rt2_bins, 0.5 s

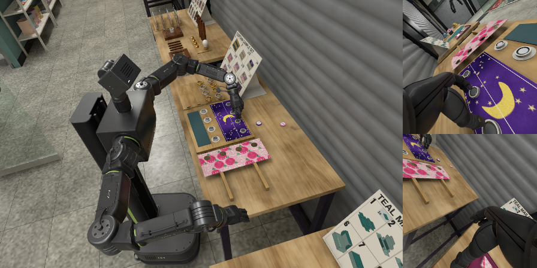R 470 -420 198, 0 0 -100, 82 57 0, 81, tips 13 -10 103, 18 89 104, 3 89 105, -11 90 102, -24 88 86. L 518 332 36, 0 -2 -100, -32 95 -2, 59, tips 13 -4 104, 20 -75 105, 5 -76 105, -8 -34 55, -18 -33 50. Base. Camera 499 -860 1065, -12 71 -70, 99 4 -13

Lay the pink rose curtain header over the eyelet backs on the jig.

0 128 128 128 128 128 128 0 128 128 128 128 128 128 128 128 128 128 128 128 128 128 128 122 88 132 129 127 188 58 128 128 128 128 128 128 128 128 128 128 128 128 128 128 128 128 128 128
